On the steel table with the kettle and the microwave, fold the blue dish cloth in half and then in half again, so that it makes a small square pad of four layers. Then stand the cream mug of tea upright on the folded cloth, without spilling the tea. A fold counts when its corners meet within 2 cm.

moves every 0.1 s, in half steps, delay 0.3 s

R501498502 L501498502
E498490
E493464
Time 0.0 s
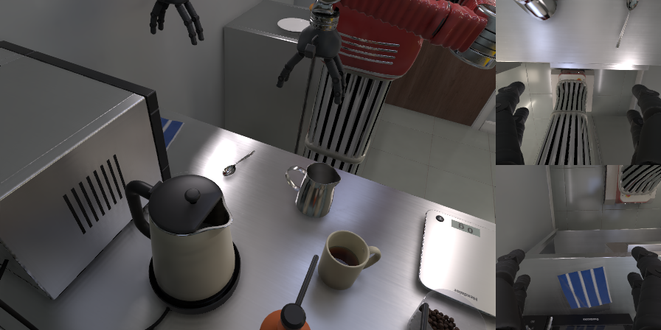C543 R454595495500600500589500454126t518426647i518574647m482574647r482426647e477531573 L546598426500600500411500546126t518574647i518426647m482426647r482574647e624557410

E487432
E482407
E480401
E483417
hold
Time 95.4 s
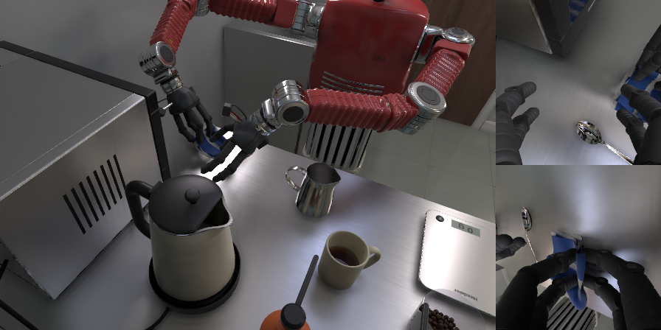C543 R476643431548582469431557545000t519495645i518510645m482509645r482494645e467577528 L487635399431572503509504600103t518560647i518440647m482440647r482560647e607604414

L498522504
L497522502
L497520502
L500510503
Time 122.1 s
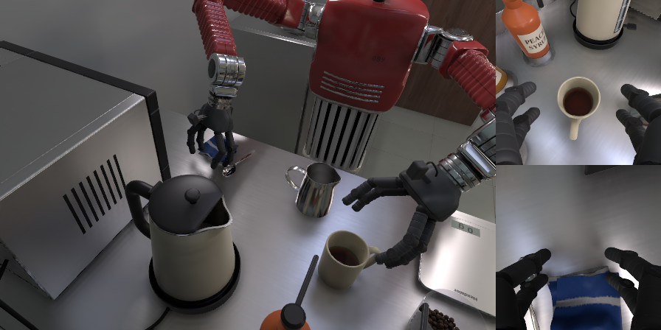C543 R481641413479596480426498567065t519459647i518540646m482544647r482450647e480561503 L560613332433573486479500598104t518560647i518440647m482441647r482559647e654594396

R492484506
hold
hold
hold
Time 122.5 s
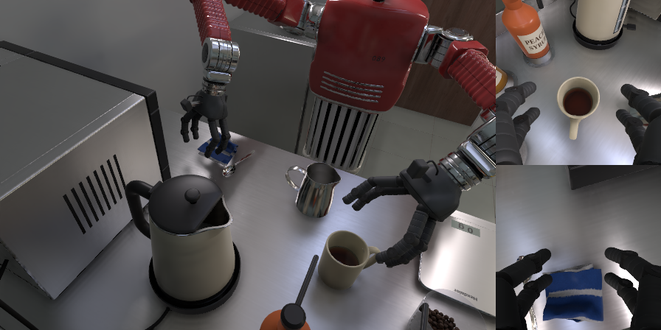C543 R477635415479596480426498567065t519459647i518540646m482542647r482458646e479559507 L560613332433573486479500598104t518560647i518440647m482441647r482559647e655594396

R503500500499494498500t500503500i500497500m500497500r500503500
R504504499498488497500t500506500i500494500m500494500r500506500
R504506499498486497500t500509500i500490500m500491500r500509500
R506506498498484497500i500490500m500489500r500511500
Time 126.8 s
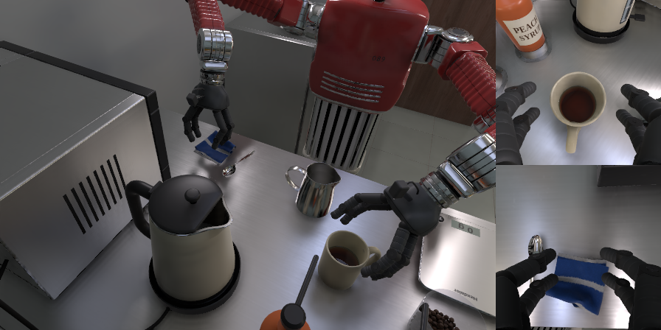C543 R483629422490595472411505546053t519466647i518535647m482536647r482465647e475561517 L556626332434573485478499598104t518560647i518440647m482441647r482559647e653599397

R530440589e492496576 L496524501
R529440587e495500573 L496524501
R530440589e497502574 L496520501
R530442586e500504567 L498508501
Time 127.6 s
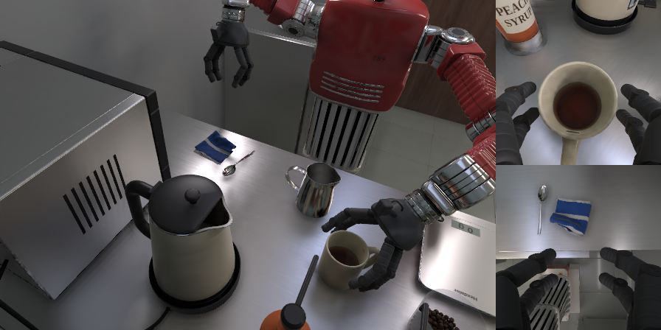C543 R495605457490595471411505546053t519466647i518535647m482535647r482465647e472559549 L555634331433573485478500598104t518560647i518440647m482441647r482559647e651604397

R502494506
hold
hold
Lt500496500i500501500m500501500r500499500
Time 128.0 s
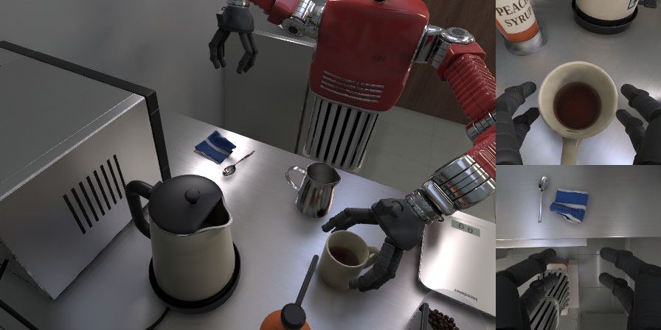C543 R496602461490596472411504546053t519466647i518535647m482535647r482465647e473559553 L555634331433573485478500598104t518560647i518440647m482441647r482559647e651604397

Lt500494500i500503500m500504500r500496500
hold
Li500503500m500504500r500496500
Li500503500m500504500r500496500
Lt500499500i500503500m500504500r500496500
Lt500498500i500504500m500504500r500496500
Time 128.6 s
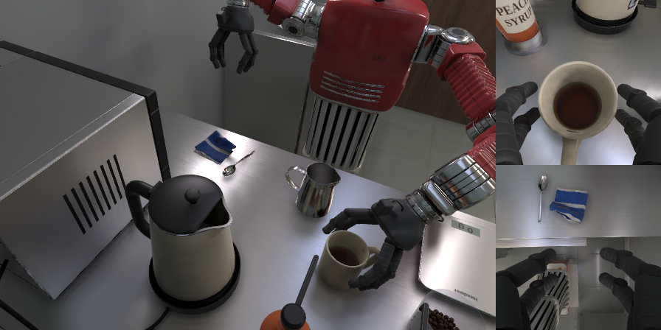C543 R496602460490596472411504546053t519466647i518535647m482535647r482465647e473559552 L555634331433573485478500598093t518554647i518444647m482447647r482553647e652604397

Lt500497500m500504500r500496500
Li500504500m500504500r500496500
Lt500497500i500504500m500504500r500496500
Lt500497500i500504500m500504500r500496500
Lt500497500i500504500m500504500r500495500
Lt500497500i500504500m500504500r500495500
Lt500497500i500504500m500504500r500495500
Lt500497500i500504500m500505500r500495500
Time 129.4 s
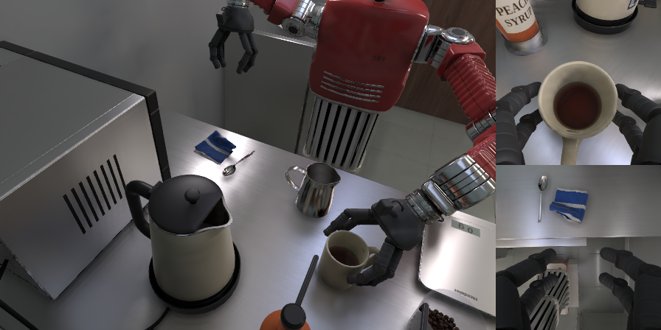C543 R496602460490596472411504546053t519466647i518535647m482535647r482465647e473559552 L555634331433573485478500598082t518549647i518451647m482453647r482547647e652604397

Lt500497500i500504500r500495500
Lt500497500i500504500m500499500r500501500
Lt500496500i500499500m500499500r500501500
Lt500496500
Lt500494499i500510499m500510499r500489499
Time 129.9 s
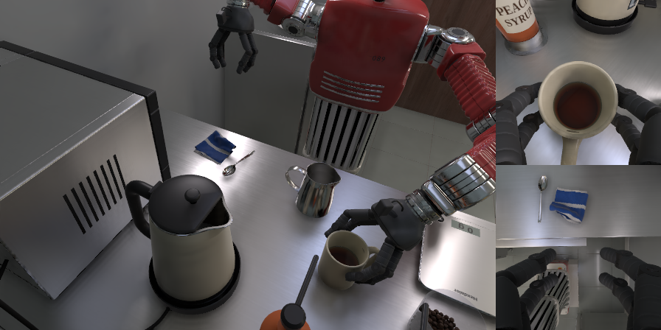C543 R496602461490596472411504546053t519466647i518535647m482535647r482465647e473559552 L555634331433573485478500598073t518543647i518454647m482456647r482543647e652604397

Lt500485498i500526496m500525496r500476496
Lt500477495i500537491m500536491r500465491
Lt500476495i500537491m500536491r500465491
Li500536492
Lt500478496
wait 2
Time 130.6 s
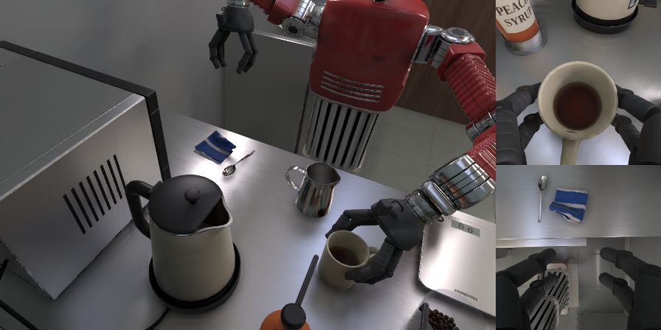C543 R496602460490596472411504546053t519466647i518535647m482535647r482465647e473559552 L555634331434573485478500598068t519541646i518457646m482459646r482540646e651604397

L501474502
L501452502
L498430501498500501500
L501420504
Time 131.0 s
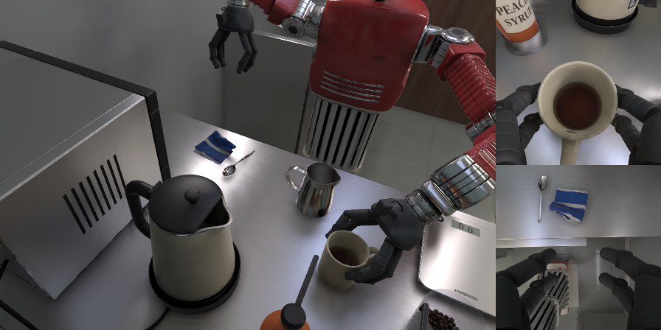C543 R496602460490596472411504546053t519466647i518535647m482535647r482465647e473559552 L555634331434573485478500598068t519541646i518457646m482459646r482540646e651603397

L501416504
L501420502
L498420504
L497422510
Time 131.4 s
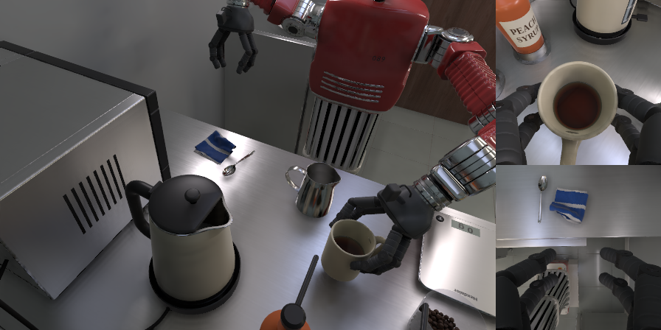C543 R496602460490596472411504546053t519466647i518535647m482535647r482465647e473559552 L555619331434573485478500597068t519541646i518457646m482459646r482540646e650596397

L486428524
L473440540500502500500
L456460563500504500500
L446480576500504500500
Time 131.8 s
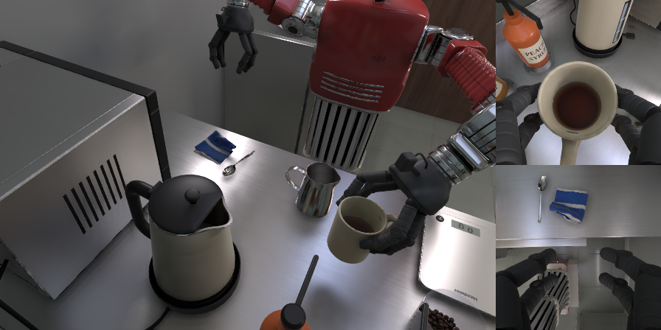C543 R496602460490596472411504546053t519466647i518535647m482535647r482465647e473559552 L554605332433573485478500598068t519541646i518457646m482459646r482540646e646587398

L441490586500506500500
L437492591500506500500
L436494592500506500500
L436494590498506501500
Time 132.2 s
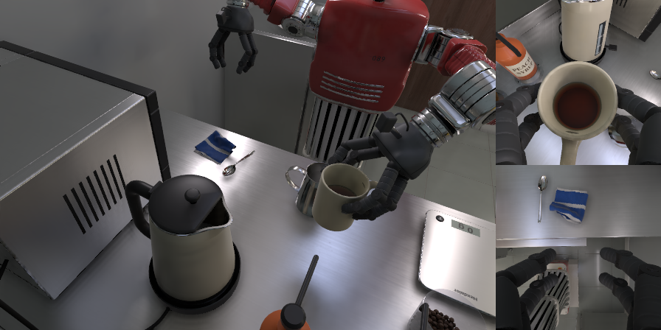C543 R496602460490596472411504546053t519466647i518535647m482535647r482465647e473559552 L544599346433573487480500598068t519541646i518457646m482459646r482540646e645586398

L437492588
L439492587500506500500
L439494590
L439496590500506500500
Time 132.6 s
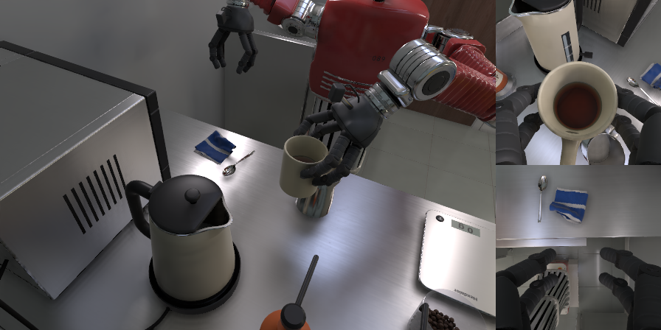C543 R496602460490596472411504546053t519466647i518535647m482535647r482465647e473559552 L530599365433573489484500599067t519541646i518457646m482459646r482540646e639586399

L439498590501506502500
L437504588501506502500
L439514584500504500500
L441520583500504500500
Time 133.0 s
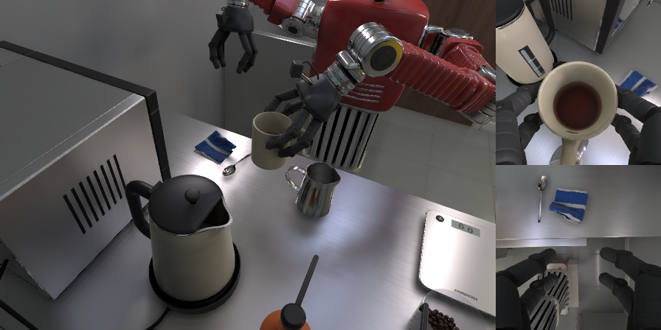C543 R496602460490596472411504546053t519466647i518535647m482535647r482465647e473559552 L516599384433573492488500599067t519541646i518457646m482459646r482540646e630585402

L447526578498504501500
L450534576498504501500
L451540573500504500500
L449544571500504500500
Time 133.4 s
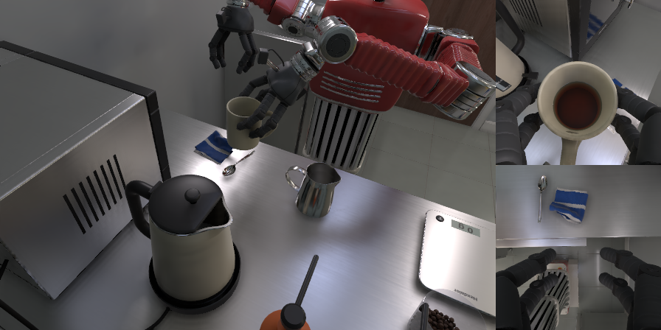C543 R496602460490596472411504546053t519466647i518535647m482535647r482465647e473559552 L501604403432573494492500600067t519541646i518457646m482459646r482540646e620585407

L454542565
L462538558500502500500
L472526545500502500500
L481516531
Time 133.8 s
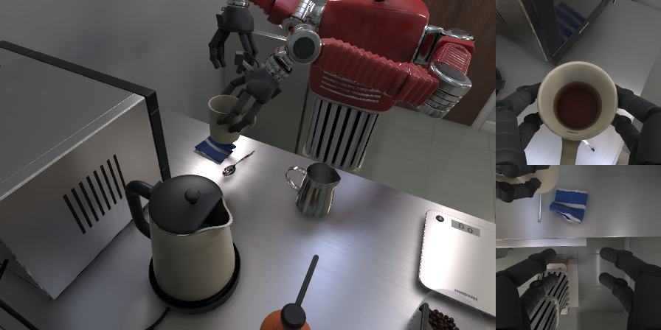C543 R496602460490596472411504546053t519466647i518535647m482535647r482465647e473559552 L492613416432573496494500600067t519541646i518457646m482459646r482540646e610589412

L491504515
hold
hold
hold
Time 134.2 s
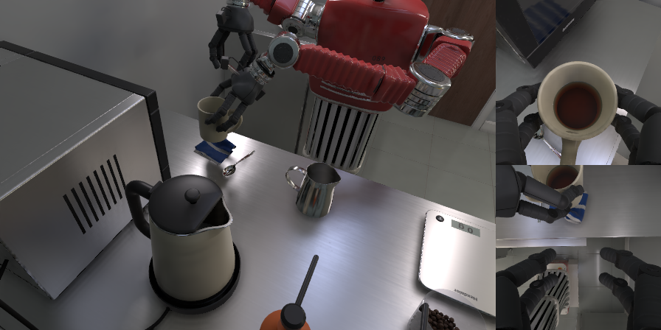C543 R496602460490596472411504546053t519466647i518535647m482535647r482465647e473559552 L486619425432574496495500600067t519541646i518457646m482459646r482540646e605591415

L502494503
L502498503
L504512502
L505526503
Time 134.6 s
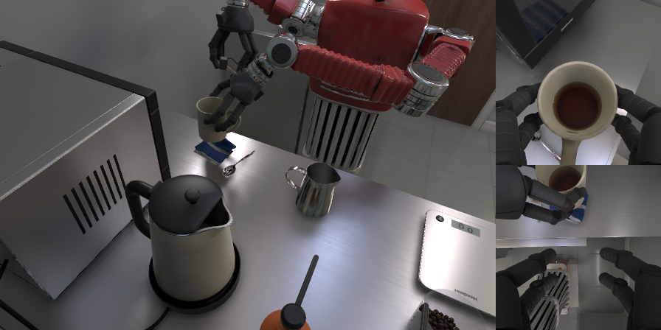C543 R496602460490596472411504546053t519466647i518535647m482535647r482465647e473559552 L486619425432573496495500600067t519541646i518457646m482459646r482540646e605591415

L505530503501502502500
L504528505e505530496
L502520503e502522499
L502514503
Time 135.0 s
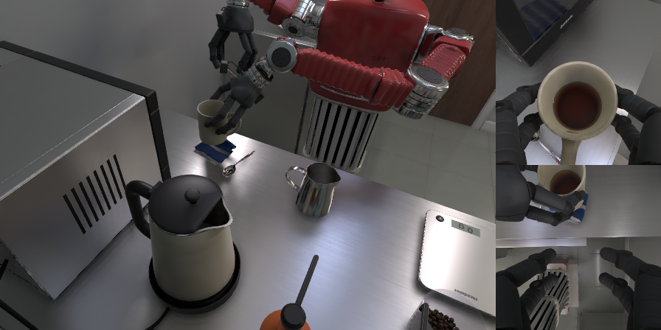C543 R496602460490596472411504546053t519466647i518535647m482535647r482465647e473559552 L486625425432573497495500600067t519541646i518457646m482459646r482540646e606594415

L502512503
L502512503
L501512502
L503510500
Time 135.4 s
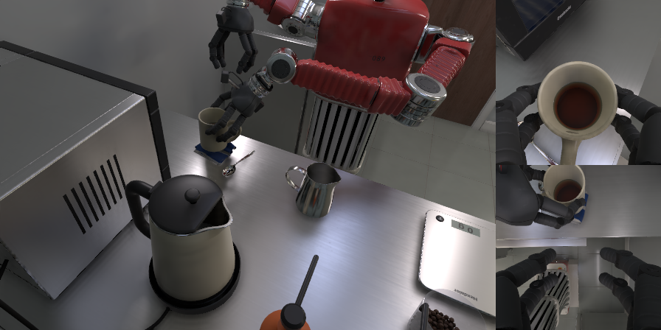C543 R496602460490596472411504546053t519466647i518535647m482535647r482465647e473559552 L486629425432573497496500600067t519541646i518457646m482459646r482540646e607598414

L503504500
hold
L501496502
hold
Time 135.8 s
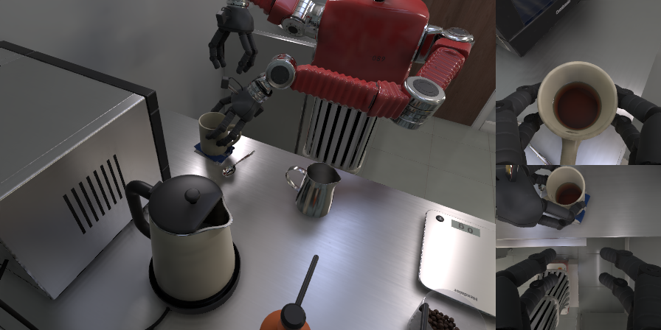C543 R496602460490596472411504546053t519466647i518535647m482535647r482465647e473559552 L486632425432573497496500600067t519541646i518457646m482459646r482540646e607600414

L501498502t500483497i501528495m501527495r501474495
Lt500494499i500510499m500509499r500491499
Lt500501500i500500501m500499500r500500501
Li500499500r500501500
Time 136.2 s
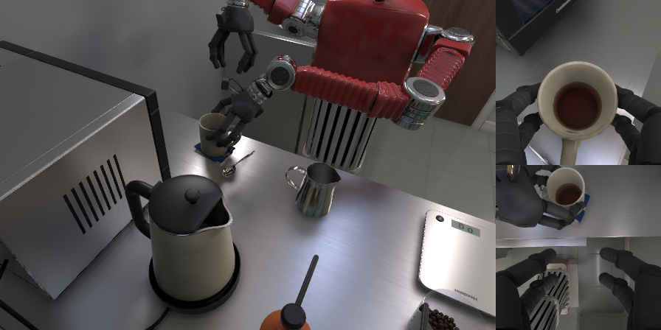C543 R496602460490596472411504546053t519466647i518535647m482535647r482465647e473559552 L486633425432573497496500600068t519541646i518457646m482459646r482540646e607600414

hold
Lt500501500i500500499m500499500
Lt500503500i500498500m500498500r500502500
Lt500507500i500494500m500494500r500507500
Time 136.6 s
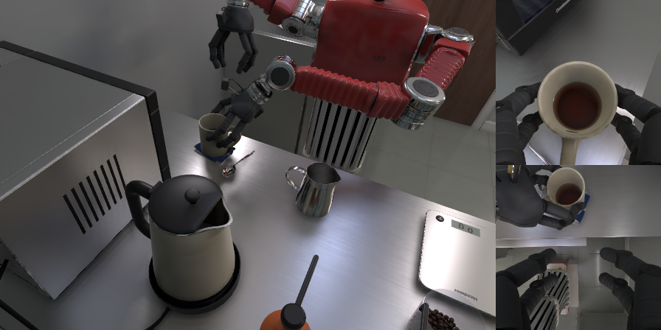C543 R496602460490596472411504546053t519466647i518535647m482535647r482465647e473559552 L486633425432573497496500600072t519543646i518454647m482456646r482543646e607600414

Lt500509500i500491500m500491500r500511500
Lt500510500i500490500m500490500r500511500
Li500494500
Lt500503500i500498500
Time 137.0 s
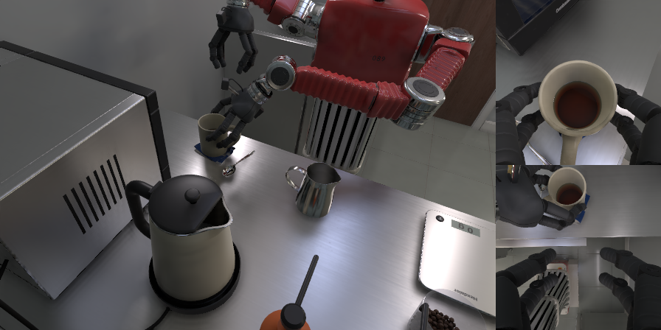C543 R496602461490596472411504546053t519466647i518535647m482535647r482465647e473559552 L486633425432573497496500600081t519548646i518451647m482452647r482547647e607600414

hold
hold
L501494502
L504476502
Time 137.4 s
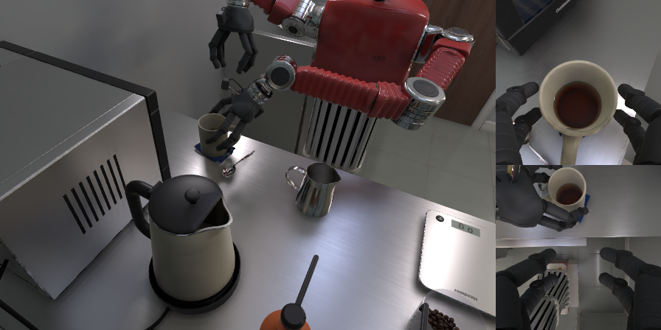C543 R496602461490596472411504546053t519466647i518535647m482535647r482465647e473559552 L486633425432573497496500600096t519556646i518443647m482444647r482555647e607600414

L508458504
L510444503
L510442503
L511438501
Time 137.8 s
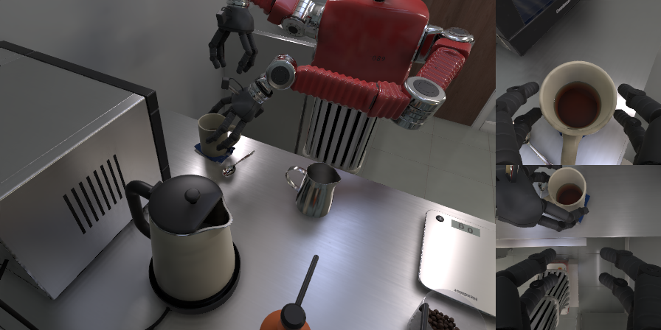C543 R496602460490596472411504546053t519466647i518535647m482535647r482465647e473559552 L487630425432573497496500600096t519556646i518444647m482444647r482556647e607597414

L514440502
L519442498
L529444495
L544448485
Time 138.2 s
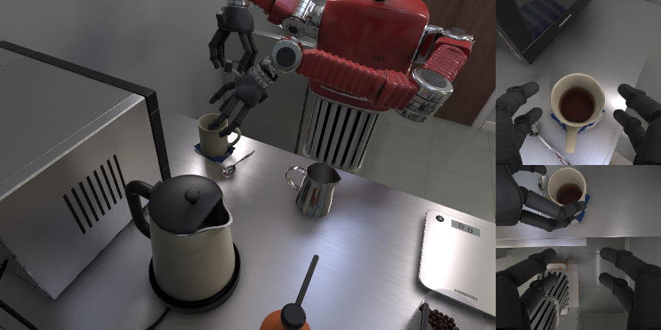C543 R496602461490596472411504546053t519466647i518535647m482535647r482465647e473559552 L489616425432573497496500600096t519556646i518444647m482444647r482556646e609591413

L559452478
L567454475
L570458475
L567462475
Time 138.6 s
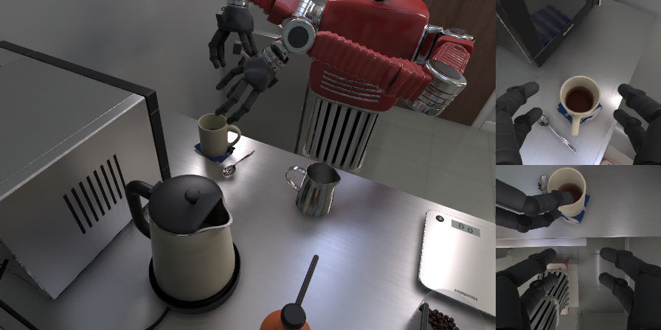C543 R496602461490596472411504546053t519466647i518535647m482535647r482465647e473559552 L496607423432573497496500600096t519556646i518444647m482444647r482556646e616586409

L565462476
L552468482
L536476487
L518488493
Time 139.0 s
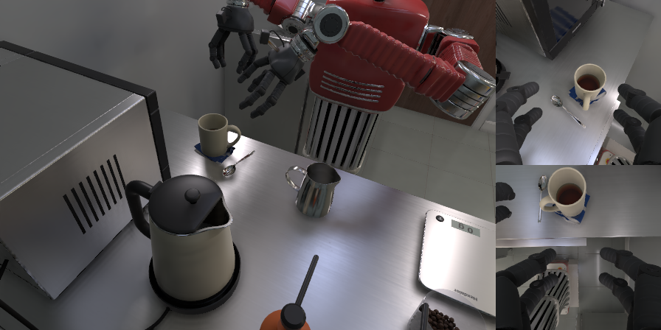C543 R496602460490596472411504546053t519466647i518535647m482535647r482465647e473559552 L511599417431573497495500600096t519556646i518444647m482444647r482556646e628584403

hold
hold
hold
hold
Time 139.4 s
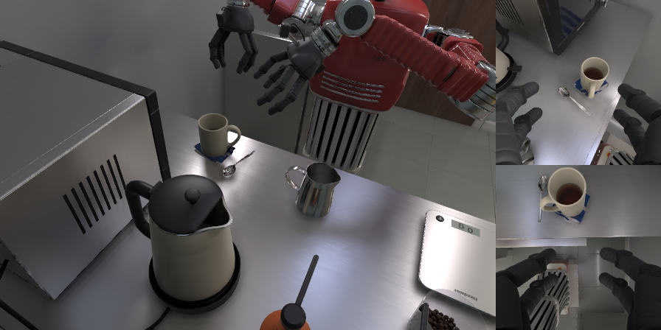C543 R496602460490596472411504546053t519466647i518535647m482535647r482465647e473559552 L517595414432573497496500600096t519556646i518444647m482444647r482556646e632583402

hold
hold
hold
hold
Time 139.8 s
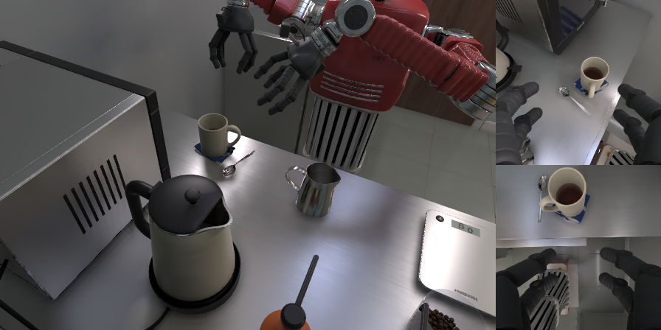C543 R496602461490596472411504546053t519466647i518535647m482535647r482465647e473559552 L517595414432573497496500600096t519556646i518444647m482444647r482556646e632583402

hold
hold
hold
hold
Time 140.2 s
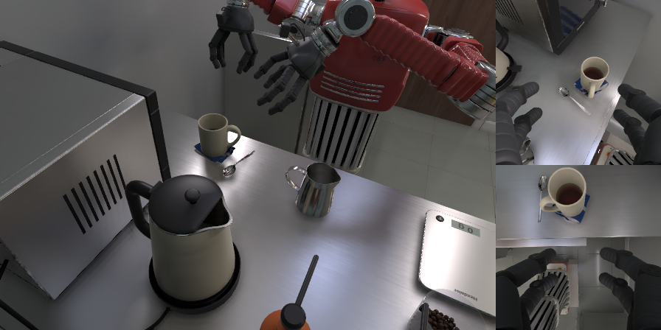C543 R496602461490596472411504546053t519466647i518535647m482535647r482465647e473559552 L517595414432573497496500600096t519556646i518444647m482444647r482556646e632583402

done
